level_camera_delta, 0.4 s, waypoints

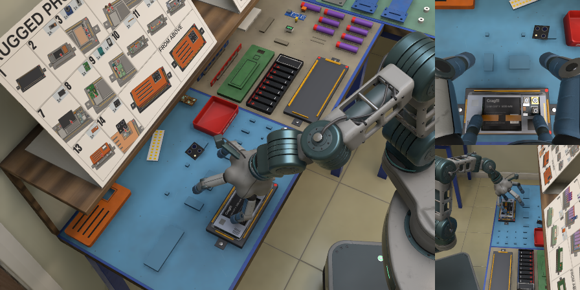R -49 980 593, -45 85 27, 88 37 30, 135, tips 0 -76 157, 76 0 158, 0 77 158, -77 0 158. Base. Camera 1061, -6 81 58, 100 8 0

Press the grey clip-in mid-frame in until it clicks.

R500486500500500501499t500500500i500500500m500499500r500500500
